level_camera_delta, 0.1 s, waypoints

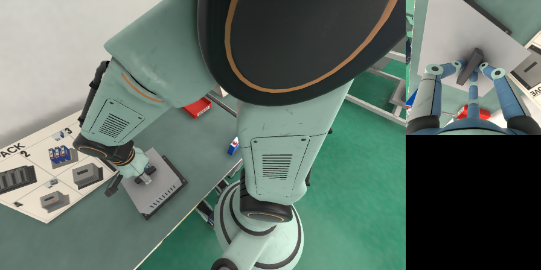R -217 502 155, -1 100 0, -69 0 73, 11, tips 0 -24 147, 6 4 147, -7 5 146. Base. Camera 650, 0 84 54, 100 0 0

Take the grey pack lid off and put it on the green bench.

R502496502500500499514t500526486i467480469m531482473 B500500500
